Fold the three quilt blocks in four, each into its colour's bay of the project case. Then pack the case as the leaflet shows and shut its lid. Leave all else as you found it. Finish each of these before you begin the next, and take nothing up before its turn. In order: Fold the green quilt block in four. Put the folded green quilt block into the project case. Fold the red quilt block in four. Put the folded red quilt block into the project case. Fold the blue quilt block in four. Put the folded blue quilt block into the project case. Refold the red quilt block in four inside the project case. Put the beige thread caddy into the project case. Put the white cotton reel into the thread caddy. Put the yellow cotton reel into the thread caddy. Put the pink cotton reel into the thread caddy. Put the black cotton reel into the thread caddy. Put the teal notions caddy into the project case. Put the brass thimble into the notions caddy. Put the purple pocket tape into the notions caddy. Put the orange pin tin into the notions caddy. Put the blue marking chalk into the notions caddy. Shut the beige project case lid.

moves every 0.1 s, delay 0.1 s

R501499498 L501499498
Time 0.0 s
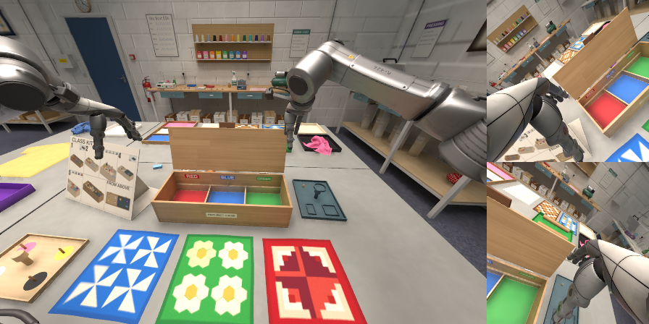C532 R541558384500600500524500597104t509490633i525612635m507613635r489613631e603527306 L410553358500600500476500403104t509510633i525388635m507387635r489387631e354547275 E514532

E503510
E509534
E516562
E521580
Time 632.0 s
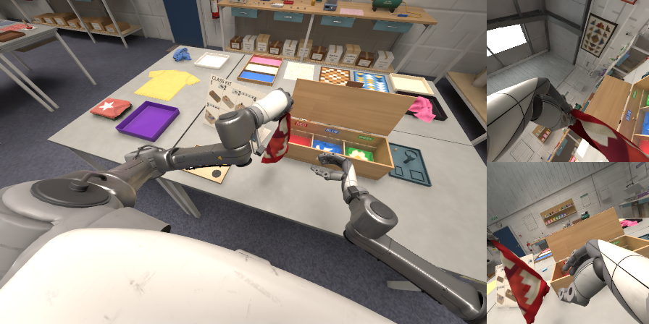C554 R570620336440546565566483573036t514525634i525577635m506577635r489577631e637605217 L536585366543560568436573476000t517456635i524443636m507449635r489449631e420613325 E520554

L499500499508494484500t503475489
L499500500508494483500t503475489
L499500500508495483500t503475489
L499500499509495483500t503475489e537535438
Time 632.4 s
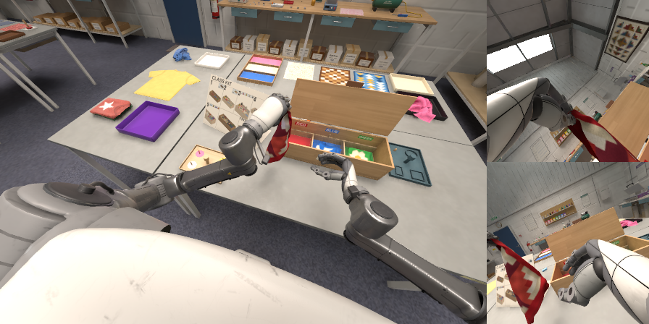C554 R570620336440546565566483573036t514525634i525577635m506577635r489577631e638605217 L536584366549541577457588481000t517456635i524443636m507449635r489449631e427629306 E520554

L499500499508494484500t503475489e543529438
L500503500506495487500t503475489e534518455
L500503501505496490500t503475489e511506486
L500502501503498493500t503475489
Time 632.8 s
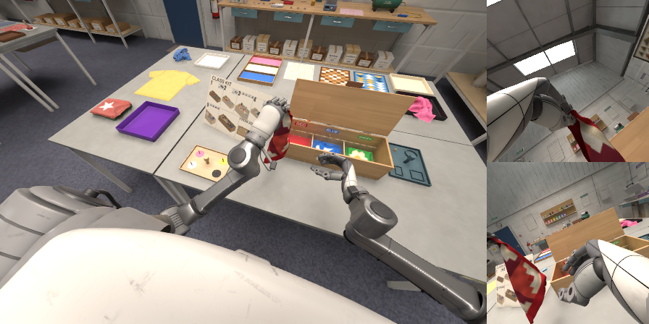C554 R570620336440546565566483573036t514525634i525577635m506577635r489577631e637605217 L536584367549521584479597488000t517455635i524443636m507449635r489449631e441641284 E520554

Lt503475489
Lt503475489
Lt503475489
L499498498t503475489
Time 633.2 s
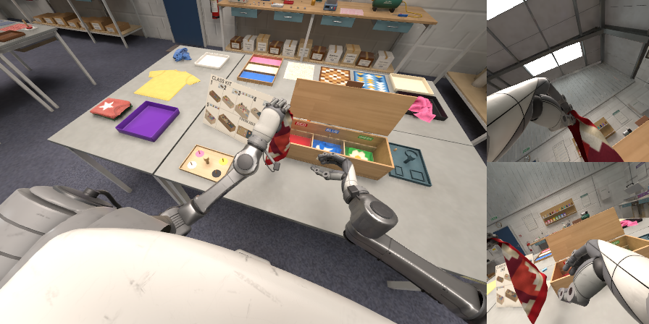C554 R570620336440546565566483573036t514525634i525577635m506577635r489577631e637605217 L536584367549516586485598490000t517455635i524443636m507449635r489449631e441641284 E520554

Lt503475489
Lt503475489
Lt503475489
Lt503475489
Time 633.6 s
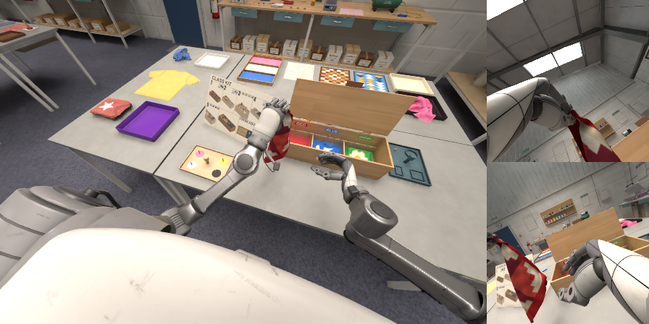C554 R570620336440546565566483573036t514525634i525577635m506577635r489577631e637605217 L536584367549516586485598490000t517455635i524443636m507449635r489449631e441641284 E520554

Lt503475489
Lt503475489
Lt503475489
Lt503475489
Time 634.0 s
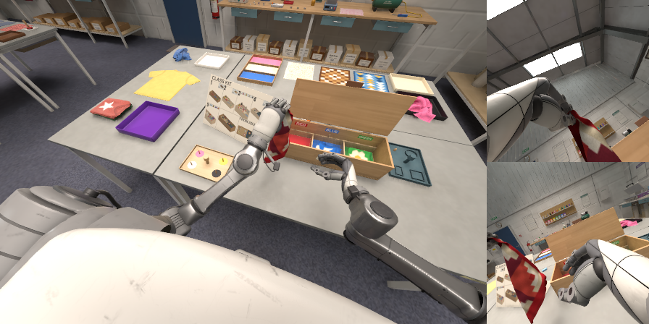C554 R570620336440546565566483573036t514525634i525577635m506577635r489577631e637605217 L536584367549516586485598490000t517455635i524443636m507449635r489449631e441641284 E520554

Lt503475489
Lt503475489
Lt503475489
Lt503475489
Lt503475489
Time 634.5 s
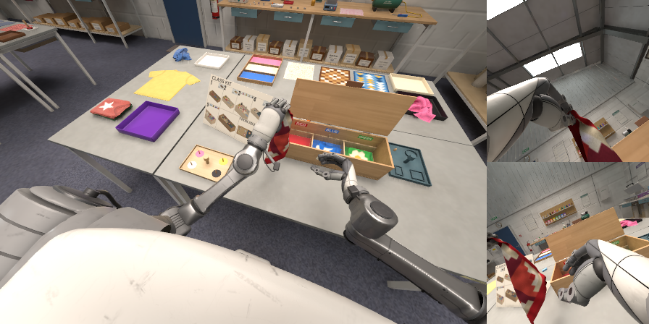C554 R570620336440546565566483573036t514525634i525577635m506577635r489577631e637605217 L536584367549516586485598490000t517455635i524443636m507449635r489449631e441641284 E520554

Lt503475489
Lt503475489
Lt503475489
Lt503475489
Lt503475489
Lt503475489
Lt503475489
Lt503475489
Lt503475489
Lt503475489
Lt503475489
Lt503475489
Lt503475489
Lt503475489
Lt503475489
Lt503475489
Lt503475489
Lt503475489
Lt503475489
Lt503475489
Lt503475489
Lt503475489
Lt503475489
Lt503475489
Lt503475489
Lt503475489
Lt503475489
Lt503475489
Lt503475489
Lt503475489
Lt503475489
Lt503475489
Lt503475489
Lt503475489
Lt503475489
Lt503475489
Lt503475489
Lt503475489
Lt503475489
Lt503475489
Lt503475489
Lt503475489
Lt503475489
Lt503475489
Lt503475489
Lt503475489
Lt503475489
Lt503475489
Lt503475489
Lt503475489
Lt503475489
Lt503475489
Lt503475489
Lt503475489
Lt503475489
L498499499499501501500t503475489e499499502
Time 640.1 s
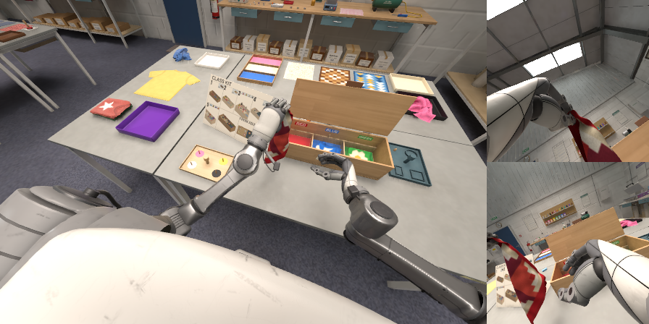C554 R570620336440546565566483573036t514525634i525577635m506577635r489577631e637605217 L536584367549516586485598490000t517455635i524443636m507449635r489449631e441641284 E520554

L497498500496504504500t503475489e500500501
L497497500492506506500t503475489e492495513
L498497499489508508500t503475489
L498498499488509510500t503475489
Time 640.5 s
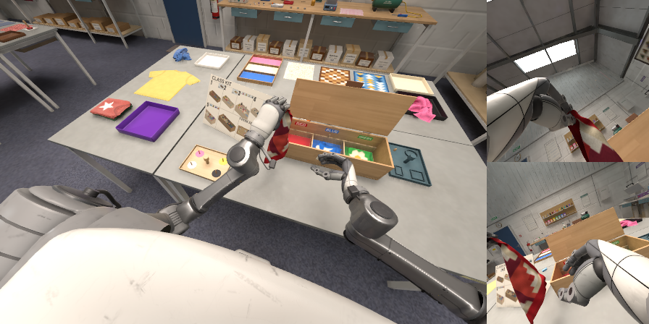C554 R570620336440546565566483573036t514525634i525577635m506577635r489577631e637605217 L536584367553526580478596484000t517455635i524443636m507449635r489449631e439640287 E520554

L497500500488509511500t503475489
L497499499487509511500t503476489
L498498498487509511500t503476489
L498498497487509511500t503476489
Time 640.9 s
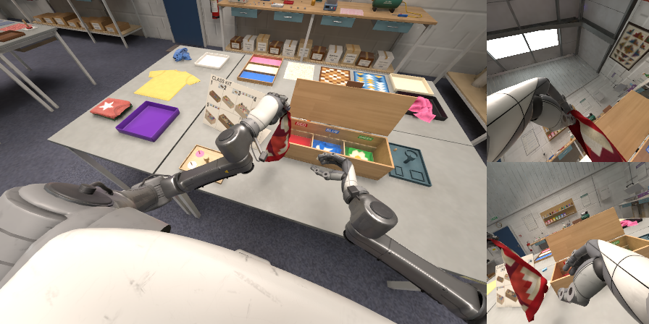C554 R570620336440546565566483573036t514525634i525577635m506577635r489577631e638605217 L536585367558548566460587471000t518455635i524443636m507449635r489449631e424627308 E520554

L498498497487510511500t503476489
L497497498487510511500t503476490
L497497499487509511500t503476490e480447537
L498498499488509511500t503476490
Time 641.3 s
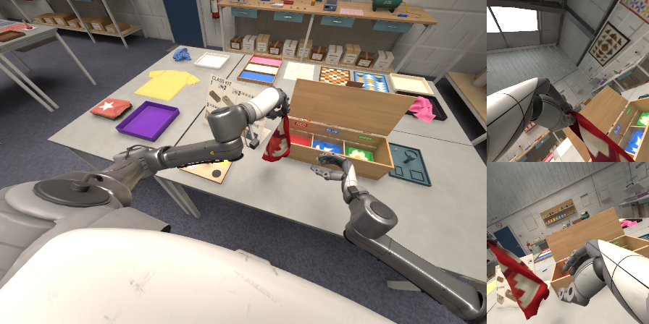C554 R570620336440546565566483573036t514525634i525577635m506577635r489577631e637605217 L535585365556568547443573463000t518455634i524444636m507449635r489449631e413609326 E520554

L499498498487510510500t503476490
L499498497487510510500t503476490
L499497497487510511500t503476490
L499498498488510511500t503476490
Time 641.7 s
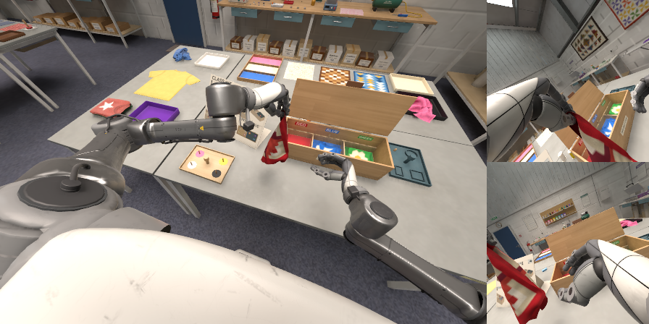C554 R570620336440546565566483573036t514525634i525577635m506577635r489577631e637605216 L535586364550583525427556460000t518455635i524443636m507449636r489449631e407587337 E520554

L499498498488510510500t503476490
L499499497488512509500t503476490
L499499497489514507500t503476490
L498498497490515506500t503476490
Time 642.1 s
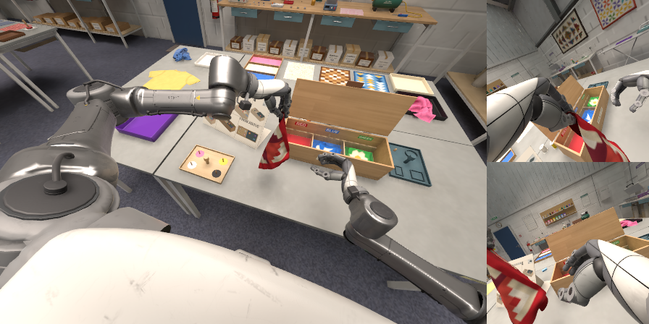C554 R570620336440546565566483573036t514525634i525577635m506577635r489577631e637605216 L534587362539592503414537466000t518455635i524443636m507448636r489449631e405566344 E520554

L498498497490515506500t503476490
L499499497490515507500t503476490
L500500497491514507500t503476490
L500499495491514507500t503476490
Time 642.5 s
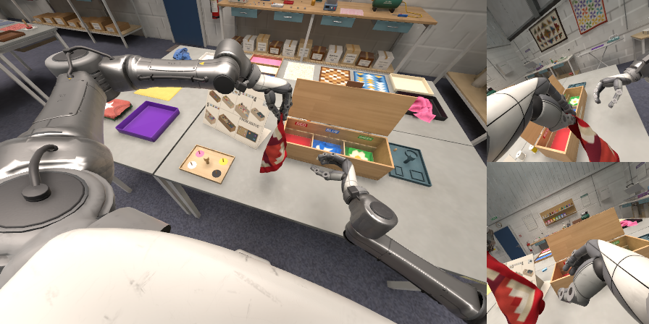C554 R570620336440546565566483573036t514525634i525577635m506577635r489577631e638605216 L533587360528594482405525481000t518455635i524443636m507448636r489449631e408549348 E520554

L500499494490515507500t503476490e522496510
L499500493490515507500t503476490e524501510
L499500493490515506500t503476490e526504510
Re500500502 L499501493490515507500t503476490e529508509
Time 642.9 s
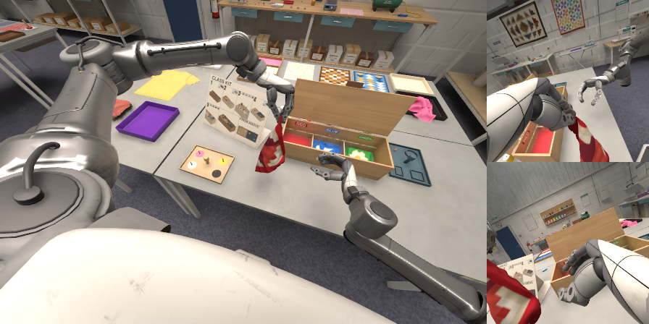C554 R570620336440546565566483573036t514525634i525577635m506577635r489577631e637604216 L532587357514593465401514499000t518455635i524443636m507448636r489449631e416545351 E520554

L500500493490515507500t503476490e530507509
L500501492490515507500t503476490e531508508
L499502491490515507500t503476490e532510507
L499501492490515507500t503476490e533507506
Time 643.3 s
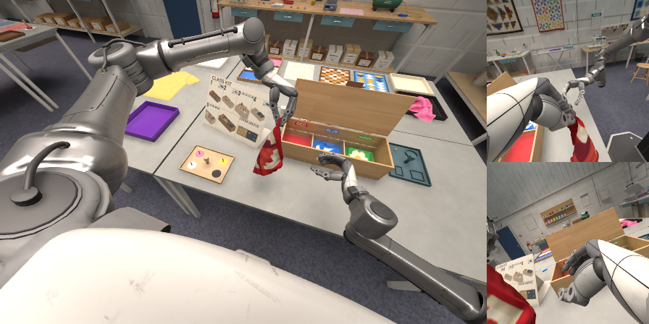C554 R570620336440546565566483573036t514525634i525577635m506577635r489577631e637605216 L531588354496587450402506520000t518454635i524443636m507448636r489449631e427548354 E520554

L499502492491515507500t503476490
L498502491491515508500t503477490
L498502490491515508500t503477490
L499502490490515507500t503477490
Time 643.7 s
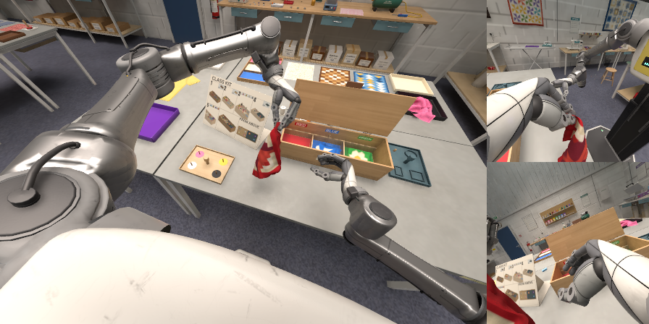C554 R570621336440546565566483573036t514525634i525577635m506577635r489577631e637605216 L530589350475578442409501541000t518454635i524443636m507448636r489449631e439551356 E520554

L499502489490515507500t503477490
L498502490492513507500t503477490
L498501492494511506500t503477490
L498501494496507503500t503477490
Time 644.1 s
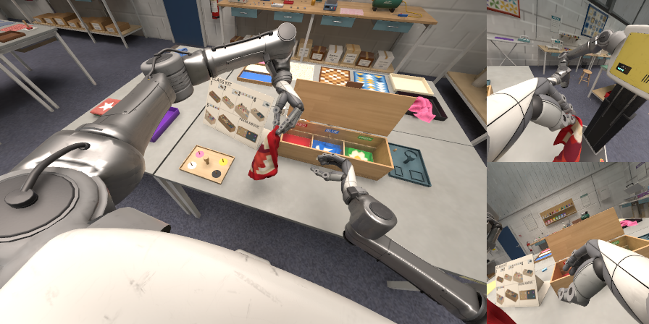C554 R570621336440546565566483573036t514525634i525577635m506577635r489577631e637605216 L529589346457567439419500558000t518454635i524443636m507448636r489449631e452554357 E520554

Lt503477490
Lt503477490
Lt503477490
Lt503477490
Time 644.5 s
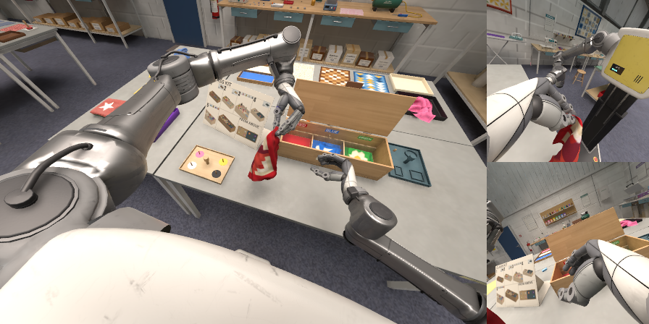C554 R570621336440546565566483573036t514525634i525577635m506577635r489577631e637605216 L528589346453564440421500561000t518454635i524443636m507448636r489449631e455555357 E520554

Lt503477490
L499499499t503477490
Lt503477490
Lt503477490
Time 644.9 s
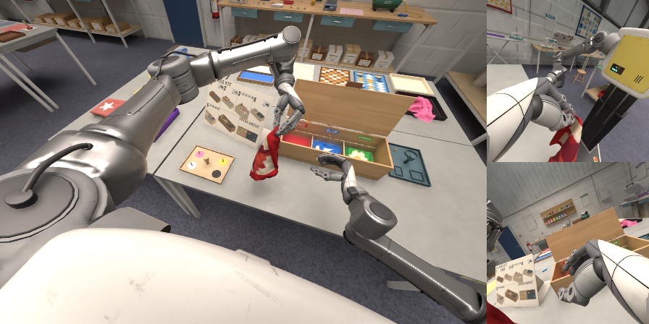C554 R570621336440546565566483573036t514525634i525577635m506577635r489577631e637605216 L528589346453564440421500561000t518454635i524443636m507448636r489449631e455555357 E520554

Lt503477490
Lt503477490
Lt503477490
Lt503477490
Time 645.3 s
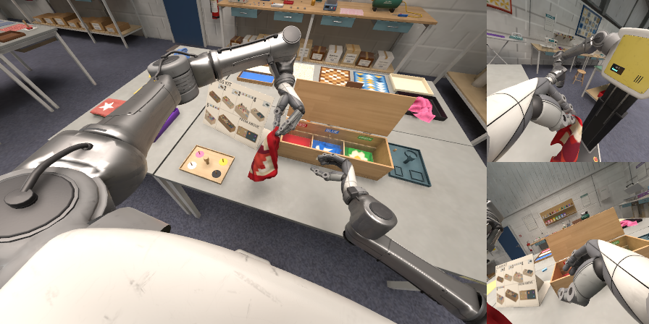C554 R570621336440546565566483573036t514525634i525577635m506577635r489577631e637605216 L529589346453564440421500561000t518454635i524443636m507448636r489449631e455555357 E520554

Lt503477490
Lt503477490
Lt503477490
Lt503477490
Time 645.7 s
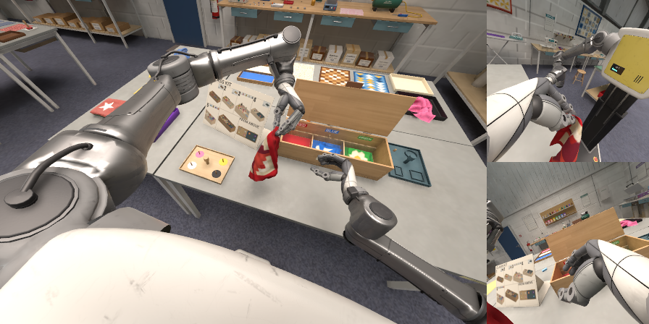C554 R570621336440546565566483573036t514525634i525577635m506577635r489577631e637605216 L529589346453564440421500561000t518454635i524443636m507448636r489449631e455555357 E520554

Lt503477490
Lt503477490
Lt503477490
Lt503477490
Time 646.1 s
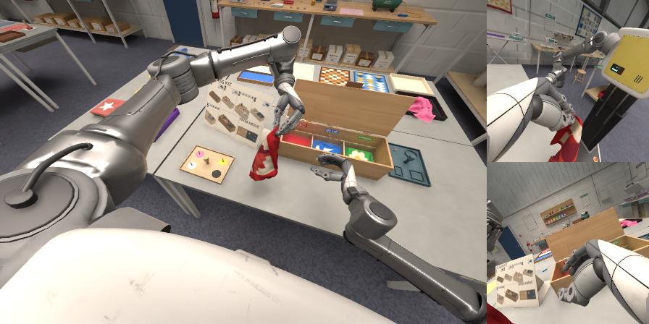C554 R570621336440546565566483573036t514525634i525577635m506577635r489577631e637605216 L528589346453564440421500561000t518454635i524443636m507448636r489449631e455555357 E520554

Lt503477490
Lt503477490
Lt503477490
Lt503477490
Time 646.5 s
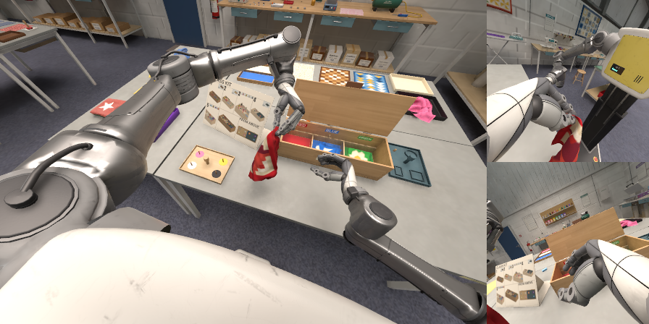C554 R570621336440546565566483573036t514525634i525577635m506577635r489577631e637605216 L528589346453564440421500561000t518454635i524443636m507448636r489449631e455555357 E520554

Lt503477490
Lt503477490
Lt503477490
Lt503477490
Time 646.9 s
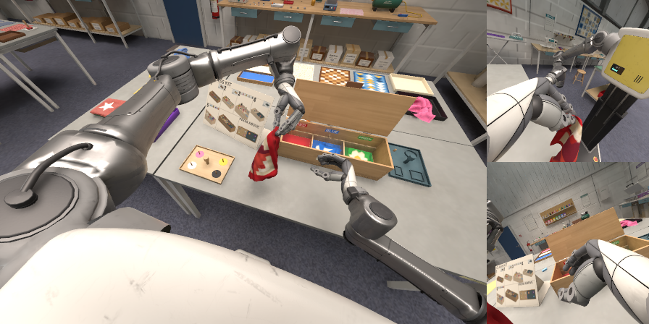C554 R570621336440546565566483573036t514525634i525577635m506577635r489577631e637605216 L528589346453564440421500561000t518454635i524443636m507448636r489449631e455555357 E520554

Lt503477490
Lt503477490
R499499500499499499500t500503500i500498500m500497500r500498500 Lt503477490
R500499503496497498500t500502500i500499500m500499500r500495500 Lt503477490
R500499506493494496500t501514497i500493499m500496499 Lt503477490
R499498509491491493500t500501500i500498500m500498500r500499500 Lt503477490
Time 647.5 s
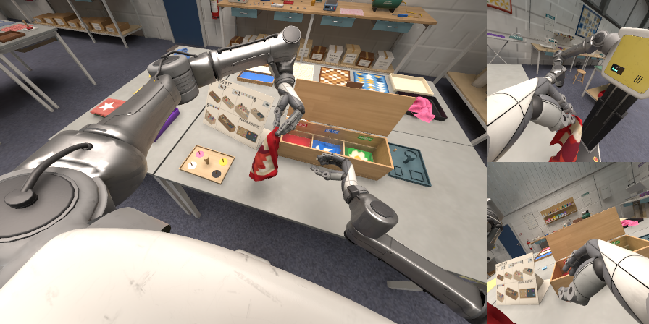C554 R570621336439549563564484575032t515527634i525575635m506575635r489575631e639603218 L529589346453564440421500561000t518454635i524443636m507448636r489449631e455555357 E520554

R499498510489489492500t500503500i500498500m500498500r500499500 Lt503477490
R499498511488488492500t501513497i499493498m500495499 Lt503477490
R498498510487488492500t500498500i500501500m501500500r500500501 Lt503477490
R497498509487488491500t499494501i500502501m500501500r500500501 Lt503477490
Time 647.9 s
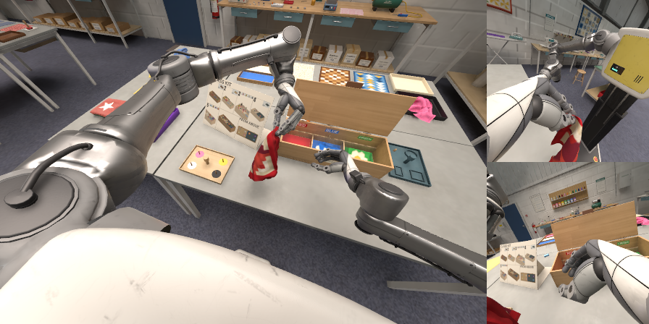C554 R570622340436563545551490586020t516535633i524570635m506572635r489573631e646587230 L528589346453564440421500561000t518454635i524443636m507448636r489449631e455555356 E520554

R495499509488488491500m500502501r500500499 Lt503477490
R494499509488488491500r500500499 Lt503477490
R494500508488488492500 Lt503477490
R493500507490487495500 Lt503477490
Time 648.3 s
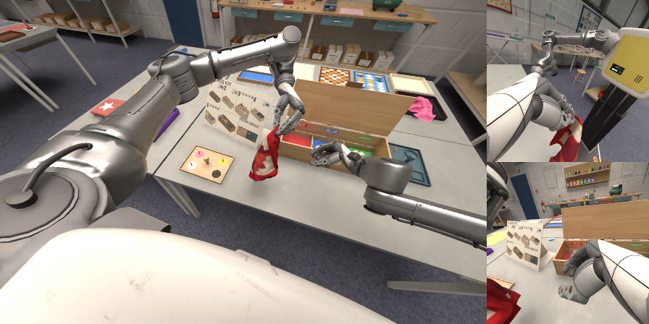C554 R568623343439576521534501594027t515529634i524572636m506573635r489573631e650567245 L528589345453564440421500561000t518454635i524443636m507448636r489449631e455555356 E520554

R491500506493485498500 Lt503477490
R491501505496483500500e492467529 Lt503477490
R490502505498482502500e489467530 Lt503477490e504502500
R488503506498482504500 Lt503477490
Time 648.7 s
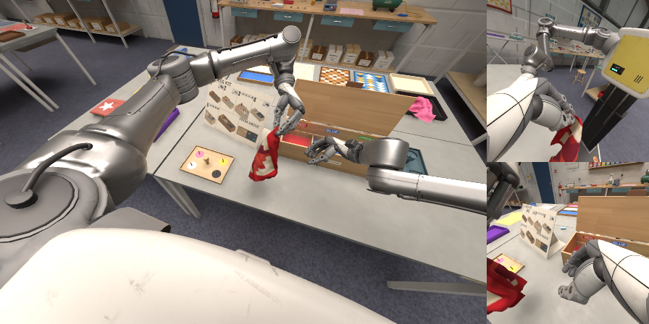C554 R565624345440580499512511599027t515529634i524572636m506573636r489573631e648552257 L528589345453564440421500561000t518454635i524443636m507448636r489449631e455555356 E520554

R486503506498482504500 Lt503477490
R485504506498483504500 Lt503477490
R486504507498483504500 Lt503477490
R486503507499483503500 Lt503477490
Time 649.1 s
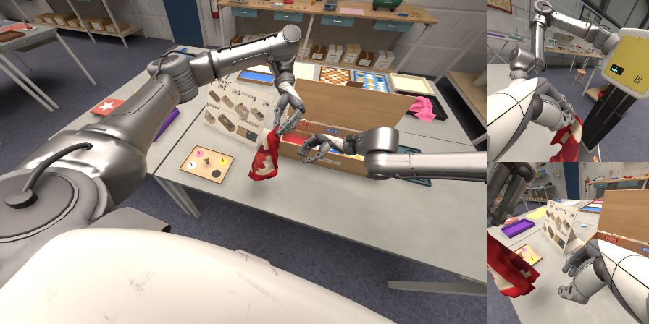C554 R559625347437575480485513598027t515529634i524572636m506573636r489573631e639536273 L528589345453564440421500561000t518454635i524443636m507448636r489449631e455555356 E520554

R486502506499483503500 Lt503477490
R486504504498482503500e456494540 Lt503477490
R486505504497483505500e465510533 Lt503477490e504497501
R485506503495484508500e472524527 Lt503477490
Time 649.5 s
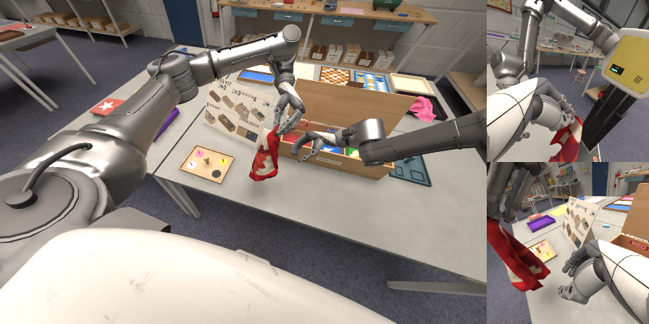C554 R554627350440571463460513591027t515529634i524572636m506573636r489573631e621524292 L528589345453564440421500561000t518454635i524443636m507448636r489449631e455555356 E520554

R484507503493486509500e478533522 Lt503477490
R484507503492487510500e481540518 Lt503477490
R483507501492487511500e480544517 Lt503477490e505501500
R484508499493487511500e479548514 Lt503477490e505501500
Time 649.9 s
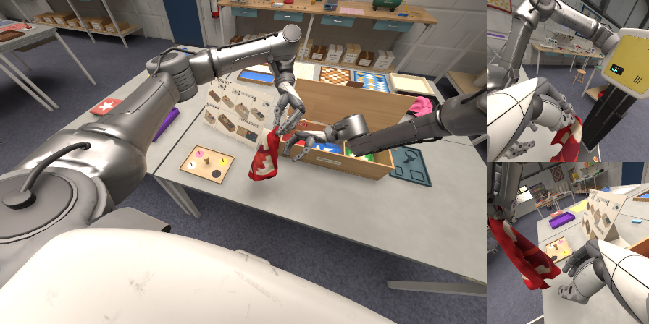C554 R548629351442560444439514578027t515529634i524572636m506573636r489573631e611535301 L528589345453564440421500561000t518454635i524443636m507448636r489449631e455553356 E520554

R484508497494487510500e480550511 Lt503477490
R485508493494489508500e483544506 Lt503477490
R485510488495493506500e491539501 Lt503477490
R483513480498497504500e503527494 Lt503477490
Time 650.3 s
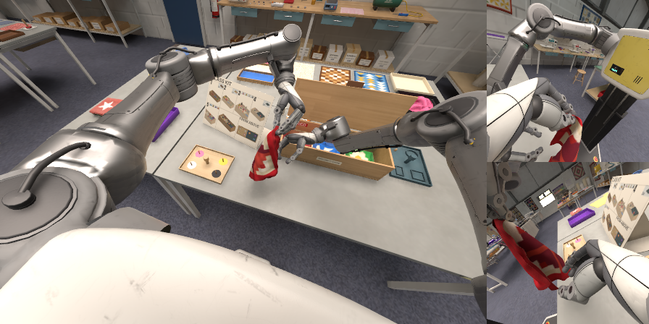C554 R541632349447545428424512563027t515529634i524572636m506573636r489573631e603553305 L528589345453564440421500561000t518454635i524443636m507448636r489449631e455553356 E520554

R482514474e511520491 Lt503477490
R485512475e512515490 Lt503477490
R489508481e508511493 Lt503477490
R495504489 Lt503477490
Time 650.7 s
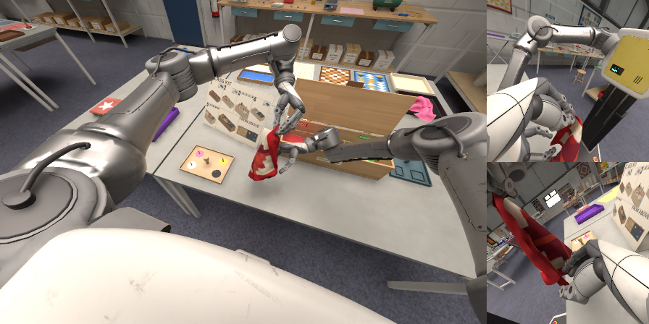C554 R534638340448542426421510561027t515529634i524572636m506573636r489573631e607561302 L528589345453564440421500561000t518454635i524443636m507448636r489449631e455553356 E520554

R498501496 Lt503477490
R499499499 Lt503477490
Lt503477490
Lt503477490
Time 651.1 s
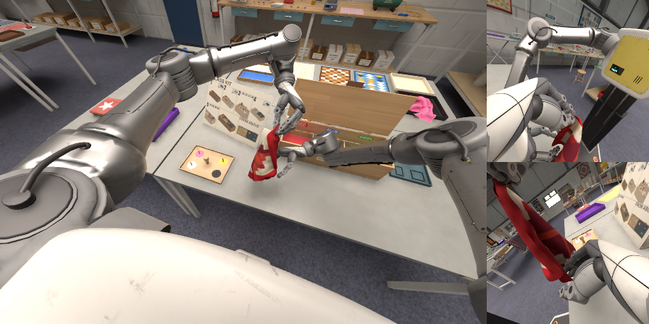C554 R533639338448542426422510561027t515529634i524572636m506573636r489573631e609561301 L528589345453564440421500561000t518454635i524443636m507448636r489449631e455553356 E520554

Lt503477490
Lt503477490
Lt503477490
Lt503477490
Rt500501500i500498500m500498500r500499500 Lt503477490
Rt501505500i500495500m500495500r500496500 Lt503477490
